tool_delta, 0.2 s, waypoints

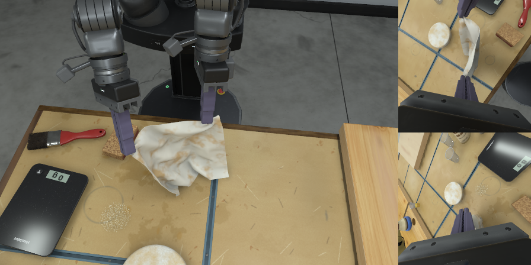R -150 564 342, 10 85 -52, -62 46 63, 2. L 15 562 420, -5 95 -30, -18 29 94, 2. Camera 1679, 0 83 56, 100 0 0

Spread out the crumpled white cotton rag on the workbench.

R516487482506503533501 L495450489511502512498
